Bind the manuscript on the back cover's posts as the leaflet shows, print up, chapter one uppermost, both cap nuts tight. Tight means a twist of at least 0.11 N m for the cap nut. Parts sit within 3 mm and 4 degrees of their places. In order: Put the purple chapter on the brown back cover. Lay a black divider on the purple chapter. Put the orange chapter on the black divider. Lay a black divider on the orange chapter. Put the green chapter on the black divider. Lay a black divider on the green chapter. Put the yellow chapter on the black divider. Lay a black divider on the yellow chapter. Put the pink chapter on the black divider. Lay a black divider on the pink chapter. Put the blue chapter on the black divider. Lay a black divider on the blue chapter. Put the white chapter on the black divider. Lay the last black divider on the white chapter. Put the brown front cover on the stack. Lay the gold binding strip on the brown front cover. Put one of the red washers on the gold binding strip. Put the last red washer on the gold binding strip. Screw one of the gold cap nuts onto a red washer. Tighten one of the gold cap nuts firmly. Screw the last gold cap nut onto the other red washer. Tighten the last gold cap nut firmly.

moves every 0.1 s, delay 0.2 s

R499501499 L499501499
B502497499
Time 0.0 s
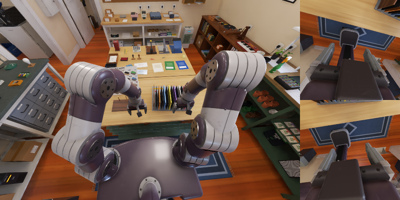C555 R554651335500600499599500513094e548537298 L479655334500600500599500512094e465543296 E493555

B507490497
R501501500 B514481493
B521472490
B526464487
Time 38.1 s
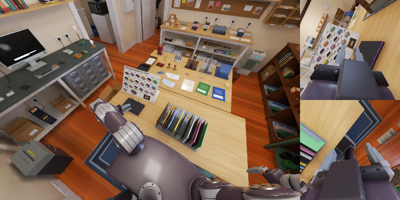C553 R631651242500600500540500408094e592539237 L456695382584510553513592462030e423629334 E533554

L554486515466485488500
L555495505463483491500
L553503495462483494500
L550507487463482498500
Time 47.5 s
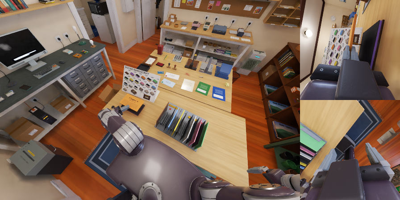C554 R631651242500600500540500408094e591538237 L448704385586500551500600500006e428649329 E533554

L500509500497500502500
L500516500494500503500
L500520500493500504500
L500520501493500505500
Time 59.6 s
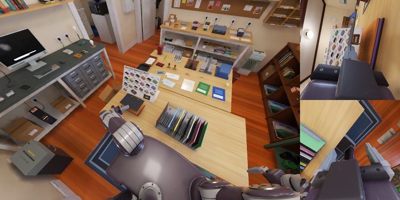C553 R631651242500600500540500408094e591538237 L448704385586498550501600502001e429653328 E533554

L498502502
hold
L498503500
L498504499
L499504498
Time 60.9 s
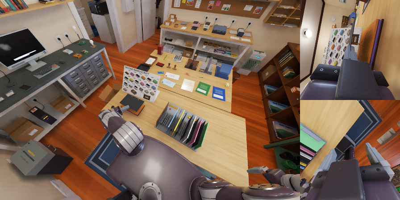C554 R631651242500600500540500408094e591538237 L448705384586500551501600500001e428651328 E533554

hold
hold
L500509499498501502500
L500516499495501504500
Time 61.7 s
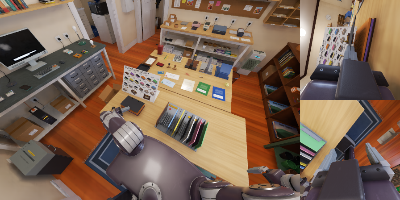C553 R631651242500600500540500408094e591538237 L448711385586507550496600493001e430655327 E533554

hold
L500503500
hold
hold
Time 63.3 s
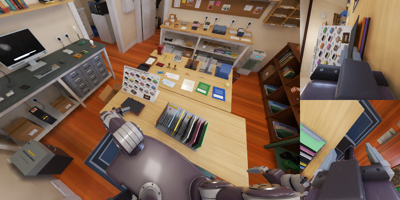C554 R631651242500600500540500408094e591538237 L448714384586513549493599487017e430655327 E533554

L490500485500500500513
L495498491499500499500
L500494497499501498500
L509484503497502495500
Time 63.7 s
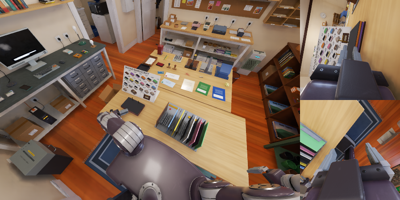C553 R631651242500600500540500408094e591538237 L444714377586513550493599487030e426653325 E533554

L518473507494504493500
L529467515494505492500
L539464523494504493500
L543467529495501494500e516457535
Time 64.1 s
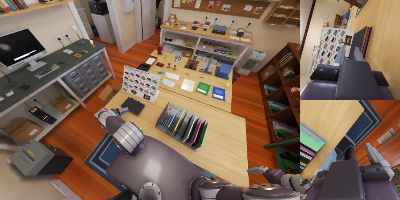C554 R631651242500600500540500408094e591538237 L447707378588510547499598482030e424644329 E533554

L543471533495498495500e521462535
L542475538494493496500
L541478541493489497500
L542482540492486498500
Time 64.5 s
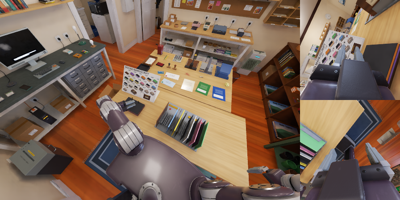C554 R631651242500600500540500408094e591538237 L463693389589505545507597475030e431628343 E533554

L545485539490484499500
L550489536487482500500
L552493529485481501500
L552497519484479503500
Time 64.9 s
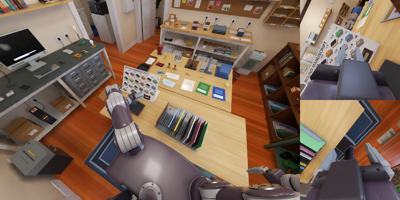C554 R631651242500600500540500408094e591538237 L484683409579509561517592464030e447614355 E533554

L551501509482478505500
L548501498483478506500
L544499489484478506500
L541496483486478505500
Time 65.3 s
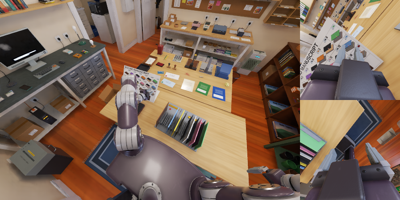C554 R631651242500600500540499408094e591538237 L506681419557528577527582450030e474599359 E533554

L541493477488478503500
L542490471489479500500
L544487466490479497500
L545488462491481494500
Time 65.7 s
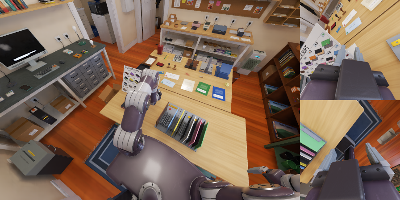C554 R631651242500600500540500408094e590538237 L525679413528548583540573444030e504586351 E533554

L545490459492483492500
L544493456491485490500
L543495455491487489500
L541497453490489489500
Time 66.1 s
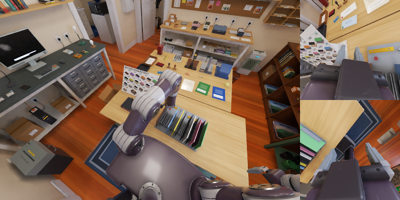C554 R631651242500600500540500408094e590538237 L544674397510558581561561449030e525576334 E533554

L540499451490490489500
L538501448489491489500
L536502446489492488500
L534503444488493489500
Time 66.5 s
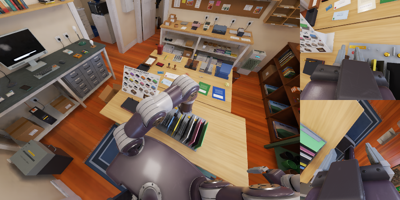C553 R631651242500600500540500408094e590538237 L563672377506567574578543455030e536571319 E533554

L532503443488494490500
L530503441488496490500
L527502441489498491500
L525501441490500492500
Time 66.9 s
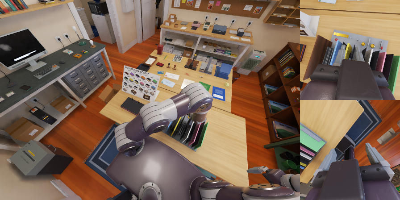C553 R631651242500600500540500408094e590538237 L579673353510577563588522459030e541569305 E533554

L524500439490502493500
L522499437492505495500
L518499440494507496500
L512502448495507498500
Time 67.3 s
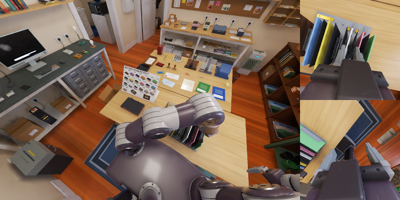C553 R631651242500600500540500408094e590538237 L590673327519584551590505457030e543567292 E533554

L507504458497507499500
L502506474498505500500
L499507488499503501500
L499505496
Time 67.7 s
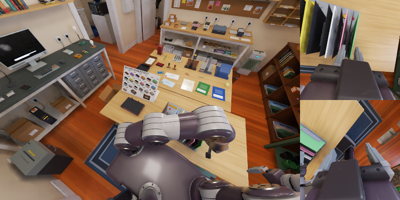C553 R631651243500600500540500408094e590538238 L597673305527586544586500448030e544566280 E533554

hold
hold
L498501500
L500504502500500500487
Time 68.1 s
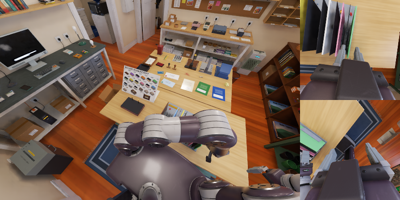C553 R631651242500600500540500408094e590538237 L597674302527586542584500446030e544567278 E533554

L509517515
L518532529
L521537532
L519533528499500499500
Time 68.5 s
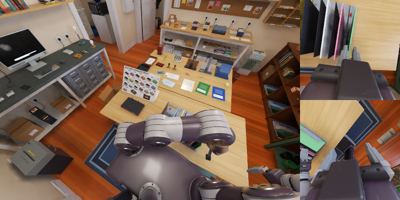C553 R631651243500600500540500408094e590538238 L600679306526587543584501446017e546571281 E533554

L510521517
L503510506500501499483
L500503500
hold
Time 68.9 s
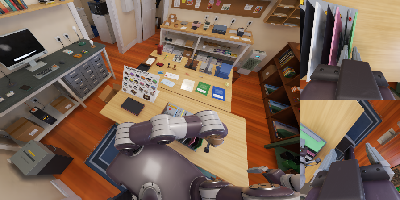C554 R630651242500600500540500408094e589538237 L606691316526587542584500446017e552584287 E533554

hold
hold
hold
hold
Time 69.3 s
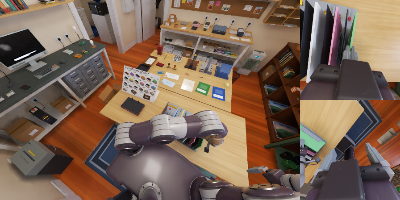C553 R631651243500600500540500408094e590538238 L607691316527587542584500446005e553585288 E533554

L499489501
L499473501
L499455500
L499443499500499499500
L500437500
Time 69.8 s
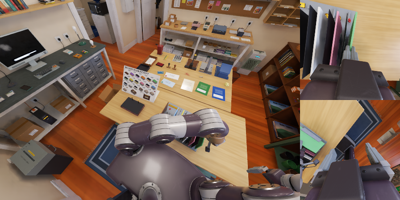C553 R631651242500600500540500408094e590538237 L607685316527587542584500446005e551580288 E533554

L499440506501499498500
L496453526502496497500
L491470547503492498500
L483480559505492499500
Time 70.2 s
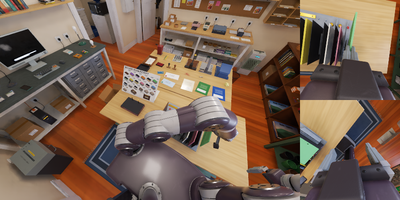C553 R631651242500600500540500408094e590538238 L607659317529586542584499446005e542562288 E533554

L475488560507493502500
L470491559509494504500
L466492556510495506500
L463491554511497508500
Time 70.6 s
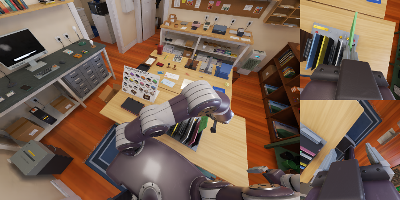C553 R631651242500600500540500408094e590538237 L600650340524583551590502455005e536557298 E533554

L462491553512498509500
L459490553513499510500
L458488551514500511500
L456488549514501511500
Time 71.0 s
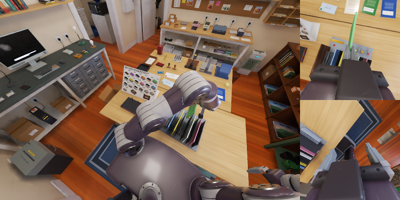C553 R631651242500600500540500408094e590538237 L587647362514577562591516461005e532556307 E533554

L454488548513501512500
L453487546513501513500
L451486544513502514500
L450487541513503514500
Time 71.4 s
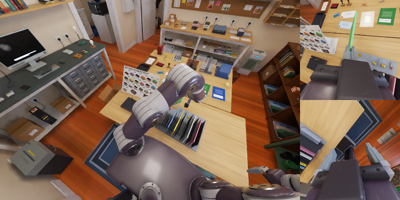C554 R631651242500600500540500408094e590538237 L566641387501563577585541466005e527555315 E533554

L449487540512503515500
L448488538512504516500
L447489536512506516500
L446491534512508516500
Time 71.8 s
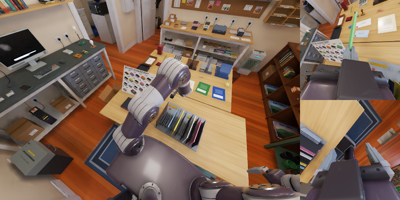C554 R631651242500600500540500408094e590538237 L545635405493547588572564472005e519555324 E533554

L445493534512510517500
Re496498500 L446498531512512517500e466506529
L448502528512515516500
L451507523511517513500
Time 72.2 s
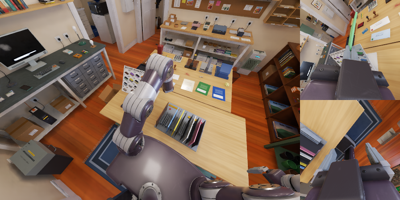C554 R631651242500600500540500408094e590538237 L525632419494532595553581476005e507557334 E533554

L455512517510519510500
L459514510510520508500
L460516503510522506500
L460519494510523504500
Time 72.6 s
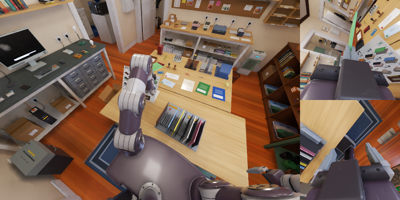C554 R631652242500600500540500408094e590539237 L503634431512516598528594481005e488565347 E533554

L459521485510523502500
L458524474509523501500
L459527466508523501500
L462530458506522500500
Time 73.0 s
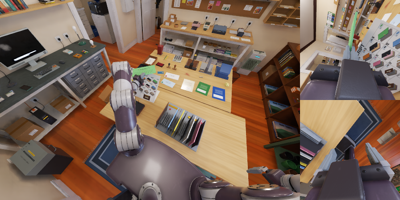C554 R631652242500600500540500408094e591539237 L486641431543504590515598488005e462579354 E533554

L465531454504520500500
L469533453503518500500
L472535454502516500500
L472538456502512501500
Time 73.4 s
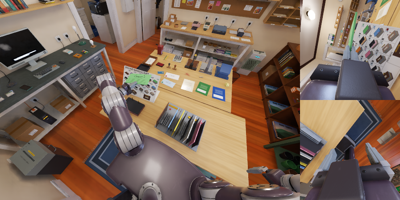C554 R631652242500600500540500408094e591539237 L468655413573496568510599494005e439596350 E533554

L471541460501509502500
L473546467501505502500
L477551474503503503500
L485547483504501504500
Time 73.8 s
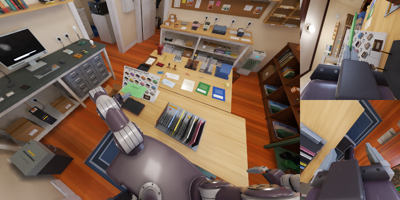C554 R631652242500600500540500408094e591539237 L455671394585496552508600494005e426613342 E533554

L493540491503500504500
Re498498500 L498527496502500503500e500520496
L501516498502499502500e499508499
L501507499
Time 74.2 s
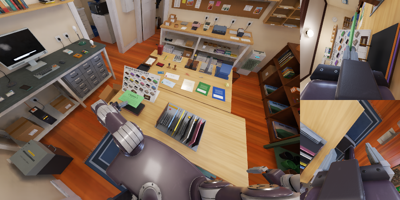C554 R631651242500600500540500408094e591539237 L448691386587499549502600498005e423634334 E533554

hold
hold
hold
hold
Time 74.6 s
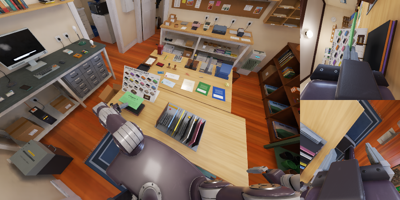C554 R631651242500600500540500408094e591538237 L447695386587500550501600500005e423638334 E533554

hold
L501500500
hold
hold
L500500499
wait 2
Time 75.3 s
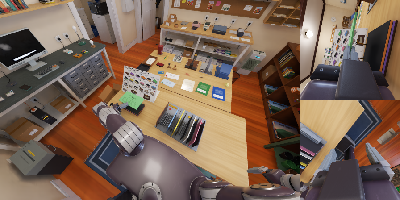C554 R631651242500600500540500408094e591538237 L447695386587500550500600500005e423637334 E533554

L501499499
L501498498
hold
hold
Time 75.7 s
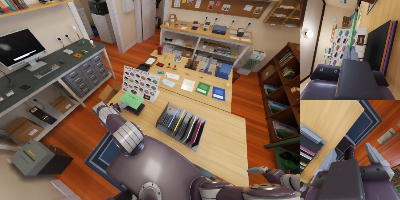C554 R631651242500600500540500408094e592538237 L447694386587500550501600500005e423637334 E533554

hold
L499512498
L499522497501499500500
L499522498
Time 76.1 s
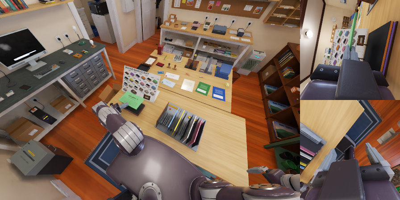C554 R631651242500600500540500408094e591538237 L448694385587500550501600500005e423636334 E533554

L500517499500499500500
L500513500
L500511500
hold
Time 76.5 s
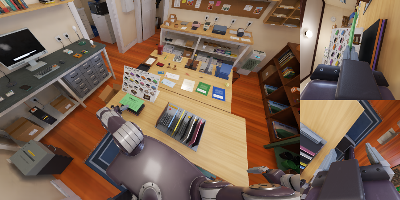C554 R631651242500600500540500408094e592538237 L447703385586500551500600500005e426647330 E533554

L500505500
L500504500
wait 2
L501503501
L502502501
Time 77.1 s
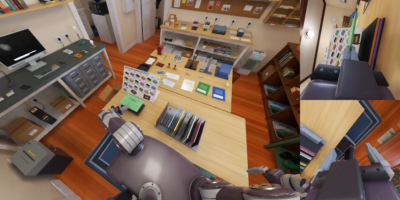C553 R631651242500600500540500408094e591538237 L447704385586498551501600502005e428651329 E533554

L501502502
L499501502
L498501500
L497501500
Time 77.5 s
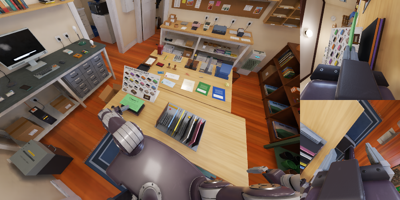C553 R631651242500600500540500408094e591538237 L448704385586499552501600501005e427650330 E533554

L497501499
hold
L498501498
L498501497
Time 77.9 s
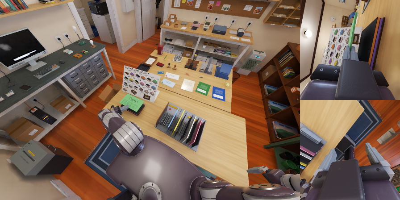C554 R631651242500600500540500408094e591538237 L447704385586500551500600500005e428651329 E533554

L499502498
L499504499
hold
hold
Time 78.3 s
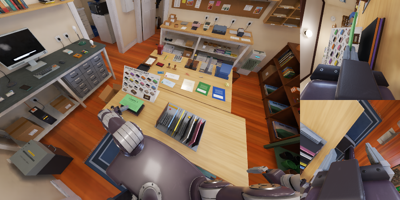C554 R631651242500600500540500408094e591538237 L447704384586499551501600500005e427651329 E533554

hold
L500508500498500502500
L500514500495500503500
L500517500494500503500
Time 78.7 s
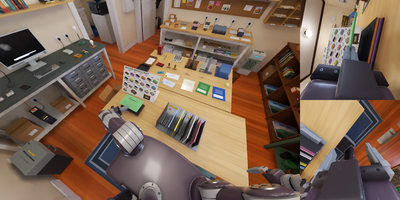C554 R631651242500600500540500408094e591538237 L447705384586500551501600500005e428652328 E533554

L500517500494500504500
L500514500496500503500
L499509500497500502514
L499505500498500501512
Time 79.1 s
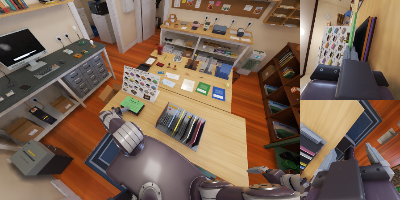C554 R631651242500600500540500408094e591538237 L447711384586508551496600491005e429654328 E533554

hold
hold
hold
hold
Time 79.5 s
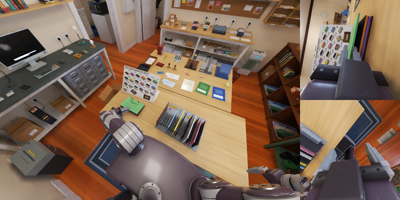C554 R631651242500600500540500408094e591538237 L447713385586511550494599488017e429655327 E533554

hold
hold
L499502500
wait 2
L494502492
L489502484501500500500
L488501482
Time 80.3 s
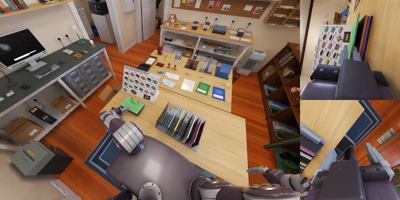C554 R631651242500600500540500408094e591538237 L447713385586511550494599488017e429655327 E533554

L490500483500500500513
L494498490499500499500
L499494497498501497500
L504481501495501494500
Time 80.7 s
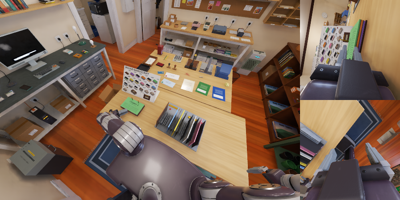C553 R631651242500600500540500408094e592538237 L442713377585511551494599489030e425653324 E533554

L510468503492501490500
L520458509489500488500
L531454516486500487500
L538457523484497487500
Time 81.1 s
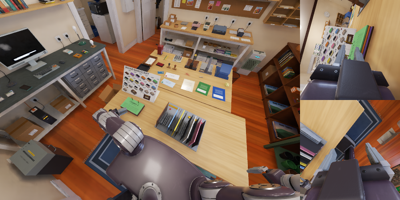C554 R631651242500600500540500408094e592538237 L444705377586507550503598482030e421644327 E533554

L543464529481493488500
L547474530476490490500
L551482528472488491500
L556490521468486492500
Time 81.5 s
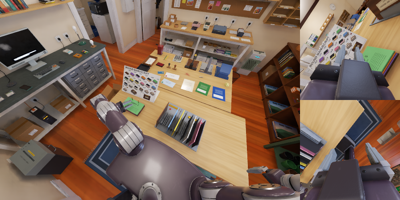C554 R631651242500600500540500408094e592538237 L460687387584503555523589460030e425621341 E533554

L558498512466485494500
L560504500464483498500
L559509489463483501500
L555509482465482503500
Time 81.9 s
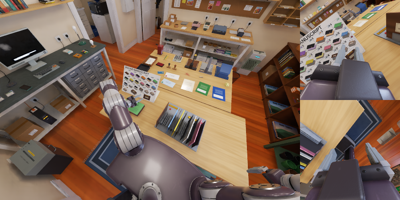C554 R631651242500600500540500408094e591538237 L483681397572522566544559432030e444602353 E533554

L550505478470481505500
L545498476476481506500
L542492475481482505500
L542487472485482503500
